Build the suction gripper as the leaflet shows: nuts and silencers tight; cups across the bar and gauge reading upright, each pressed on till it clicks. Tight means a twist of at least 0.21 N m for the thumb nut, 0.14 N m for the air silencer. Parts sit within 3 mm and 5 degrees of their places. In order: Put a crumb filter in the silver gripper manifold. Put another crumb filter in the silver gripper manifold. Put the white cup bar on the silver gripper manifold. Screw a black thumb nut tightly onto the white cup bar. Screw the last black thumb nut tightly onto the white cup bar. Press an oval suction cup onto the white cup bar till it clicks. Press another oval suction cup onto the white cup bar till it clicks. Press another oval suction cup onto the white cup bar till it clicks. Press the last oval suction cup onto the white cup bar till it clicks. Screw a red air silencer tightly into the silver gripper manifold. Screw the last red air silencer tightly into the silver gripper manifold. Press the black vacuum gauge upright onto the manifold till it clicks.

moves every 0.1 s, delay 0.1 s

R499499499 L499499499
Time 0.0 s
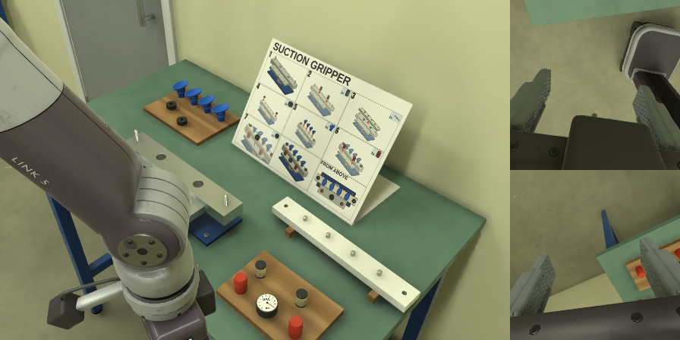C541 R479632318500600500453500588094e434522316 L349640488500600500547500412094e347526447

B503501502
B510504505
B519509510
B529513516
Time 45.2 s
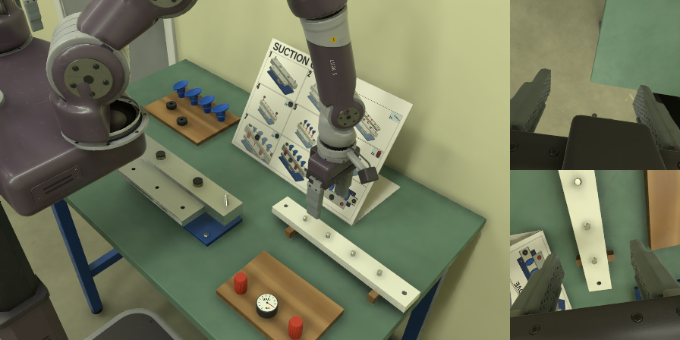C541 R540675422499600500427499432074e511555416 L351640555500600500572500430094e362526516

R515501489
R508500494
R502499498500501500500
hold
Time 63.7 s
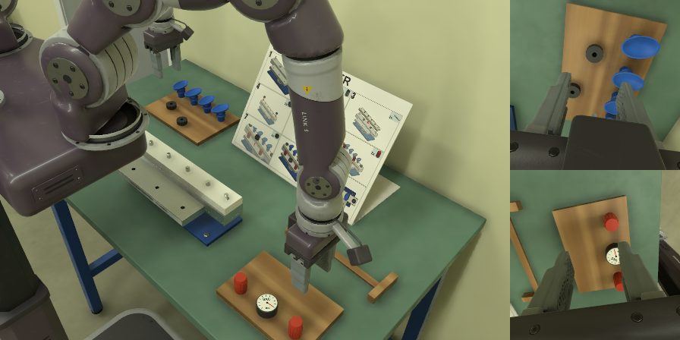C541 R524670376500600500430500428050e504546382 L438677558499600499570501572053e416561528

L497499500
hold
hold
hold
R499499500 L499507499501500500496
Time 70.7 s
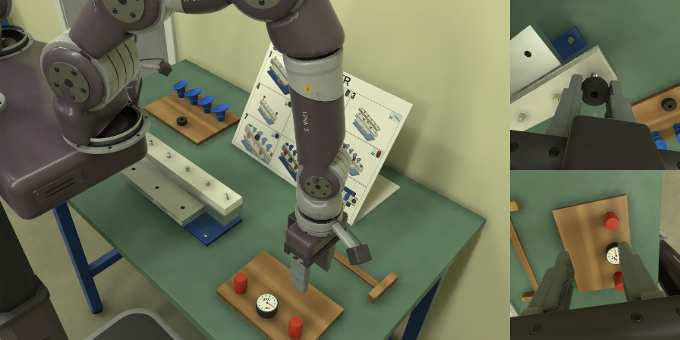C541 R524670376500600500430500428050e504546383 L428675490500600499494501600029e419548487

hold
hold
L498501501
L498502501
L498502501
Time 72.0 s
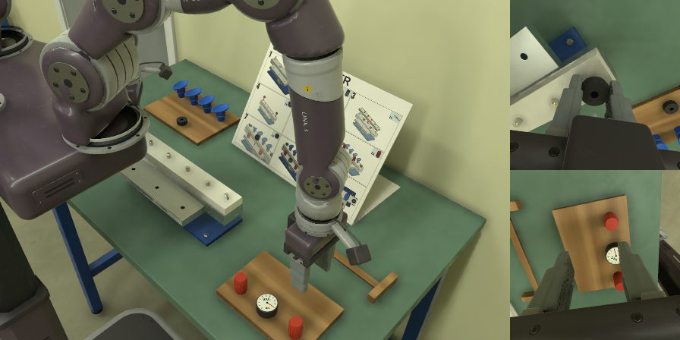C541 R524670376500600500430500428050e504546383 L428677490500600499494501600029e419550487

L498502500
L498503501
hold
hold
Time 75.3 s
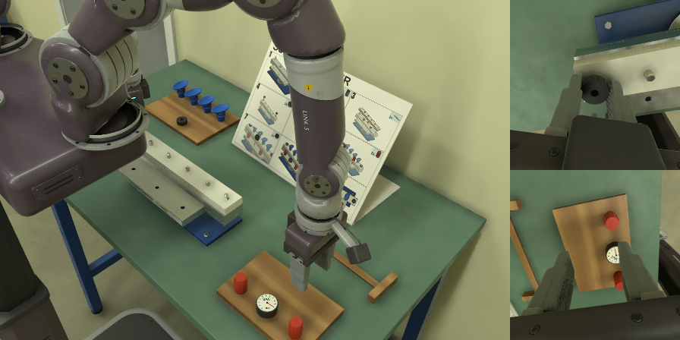C541 R524669377500600500430500428050e505545383 L428678489500600499540499408030e420551487

hold
L499501501501500500500
hold
L499501500500502500500
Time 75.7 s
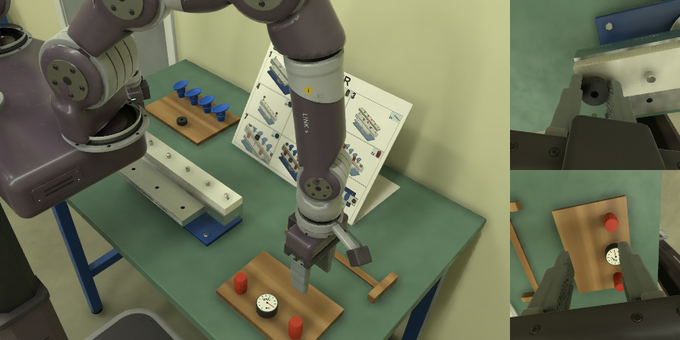C541 R524670376500600500430500428050e504546383 L428679490500600501539501408030e425551489

L499501500500513500500
L499501500500526500500
L499501500500539500500
L499501500500548500500
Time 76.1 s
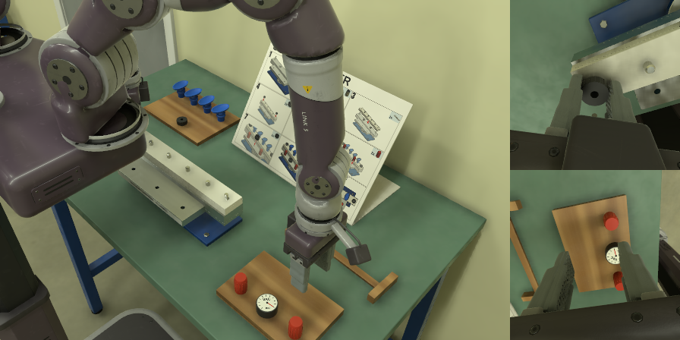C541 R524670376500600500430500428050e504546383 L428679490500600501513501401029e426551489

L499501500500551500500
L499501500500552500500
L499501500500552500500e498501499
L499501500500552500500
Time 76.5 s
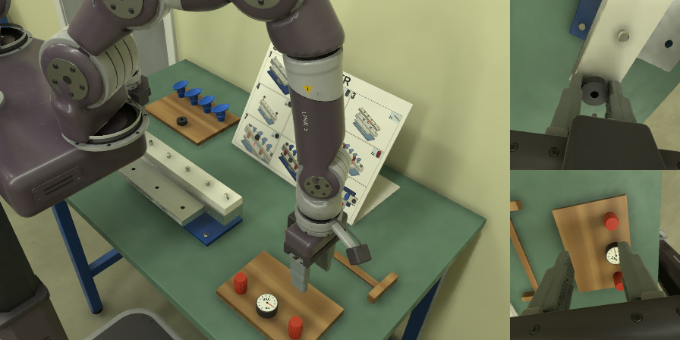C541 R524670376500600500430500428050e504546383 L427679490500600501442501419029e427551490

L499501500500553500500
L499501500500553500500
L499501500500552500500
L499501500500552500500
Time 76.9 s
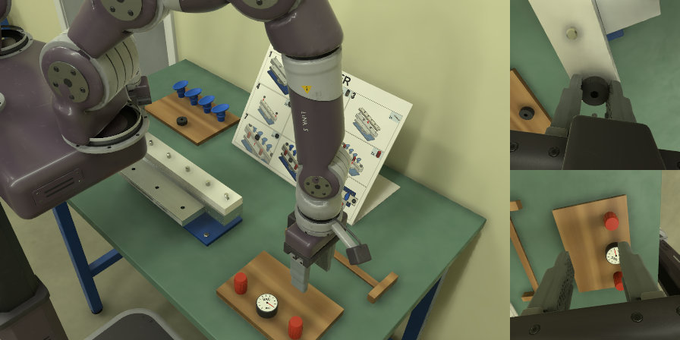C541 R524670376500600500430500428050e504546383 L427679490501600500401501484029e426551490

Re501500500 L499501500500552500500e497501498
L499501500500551500500
L499501500500544500500
L498501500500533500500
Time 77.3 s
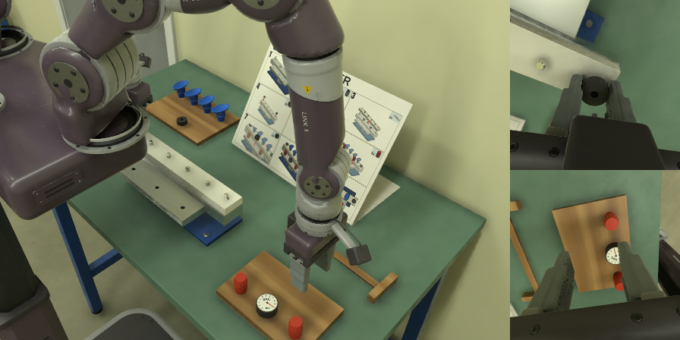C541 R524670376500600500430500428050e504546383 L428679490500600500417500555029e425552489

L498501500500519500500
hold
hold
L498501500500500500514
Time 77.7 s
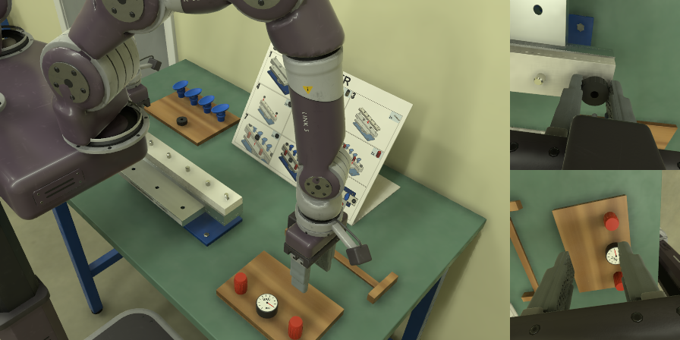C541 R524670376500600500430500428050e504546383 L428679490500600500432500573029e425552489

L498501500500500500510
hold
hold
hold
hold
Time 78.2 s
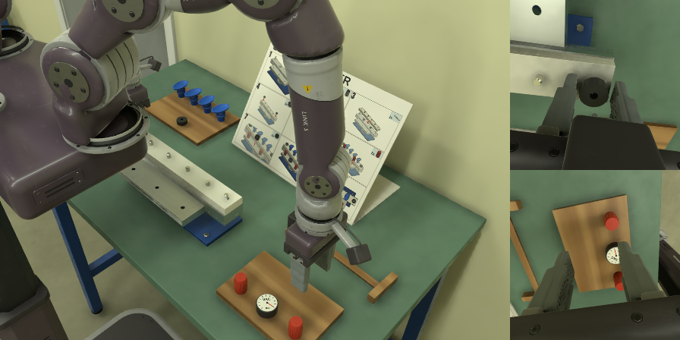C541 R524670376500600500430500428050e504546383 L428679490500600500432500573039e425552489

L499499500500498500500
L499499500500487500500
L499500500500474500500
L499500500500461500500
L499499500500452500500
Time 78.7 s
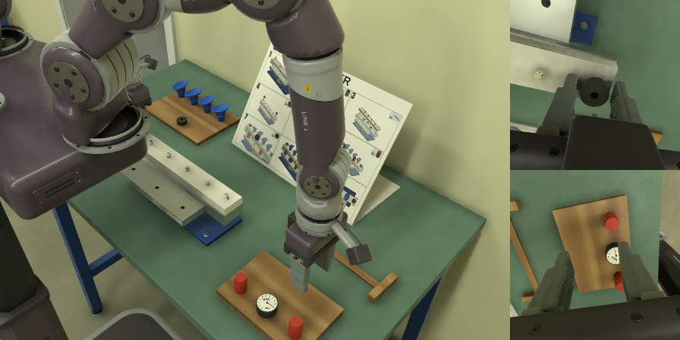C541 R524670376500600500430500428050e504546383 L428679490500600500419500559039e425552489

L498499500500449500500
L498499500500448500500e502500501
L498499500500448500500
L499499500500447500500
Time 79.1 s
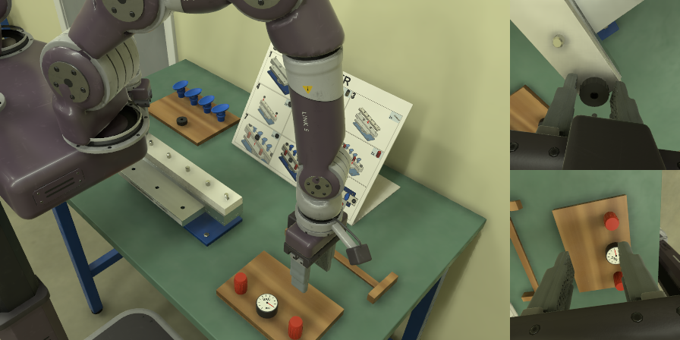C541 R524670376500600500430500428050e504546383 L427679490500600500401500488039e425552489

L499500500500447500500
Re499500500 L499499500500448500500e502500500
L499499500500448499500
L498500500500448500500
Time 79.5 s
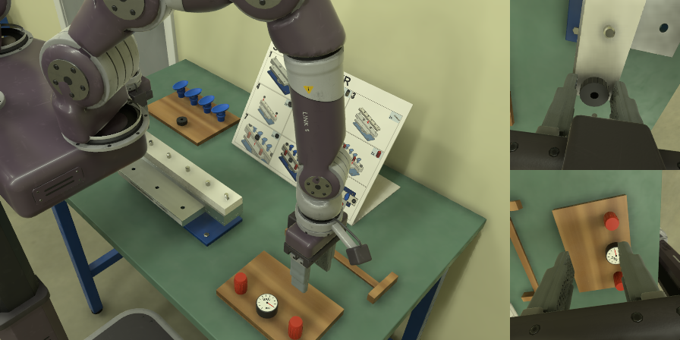C541 R524670376500600500430500428050e504546383 L428679490500600500439500421039e425552489

L498500500500448500500
L498499500500448500500
L499499500500448500500
L499500500500448500500e500500500
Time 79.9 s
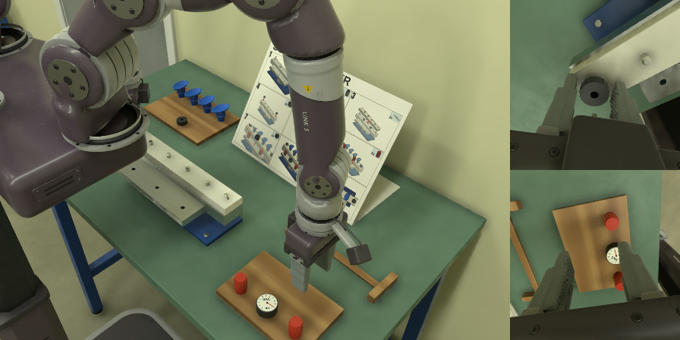C541 R524670376500600500430500428050e504546383 L428679490500600501513501401039e425552489

L499500500500448499500
Re500500500 L499499501500448499500e499500500
L499499501500448500500
L499499500500448500500e499500500
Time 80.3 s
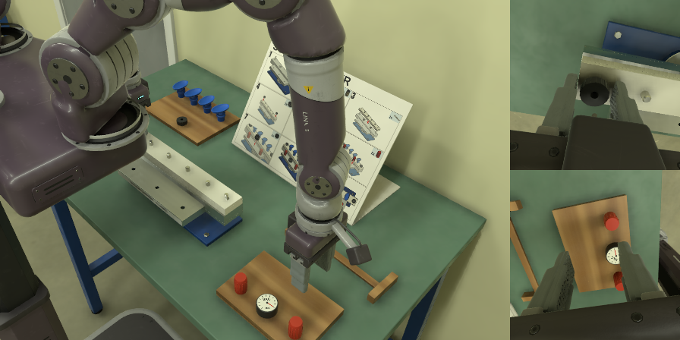C541 R524670376500600500430500428050e504546383 L428679490500600501579501439039e425552489

Re499500500 L500500500500448500500e504500501
Re498500500 L500500500500448499500e506500502
L499499500500448499500
L498499500500447500500
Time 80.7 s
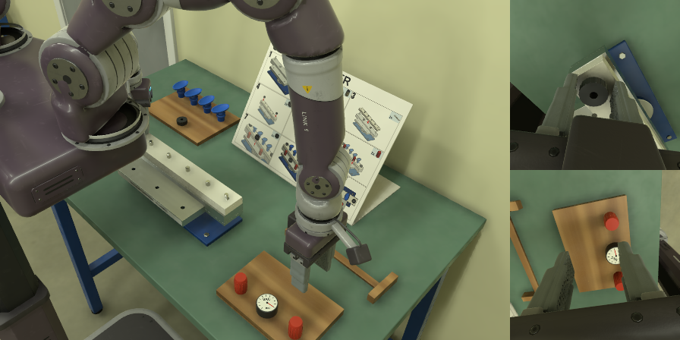C541 R524670376500600500430500428050e504546383 L429679490499600500599500513039e426552489

L498500500500448500500
Re499500500 L499500500500448500500e500500500
L499499501500447499500
L499499501500449499500
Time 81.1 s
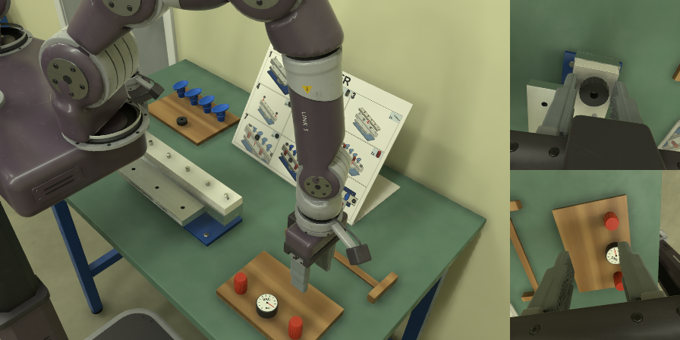C541 R524670376500600500430500428050e504546383 L428679490499600500560501580039e425552489

L499499500500456500500
L499499500500466500500
L499499500500481500500
hold
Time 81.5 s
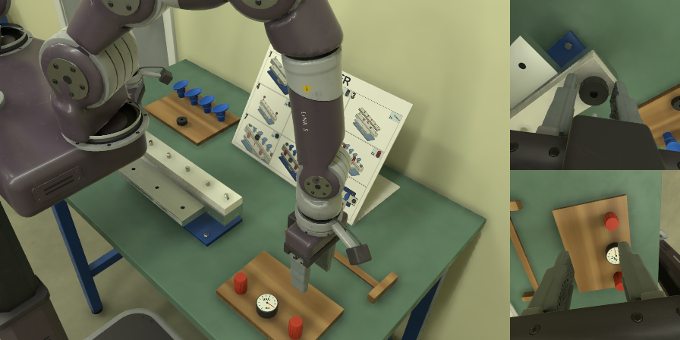C541 R524670376500600500430500428050e504546383 L428679490500600500499500600039e425551489

hold
hold
L499500500500500500496
L498500500
hold
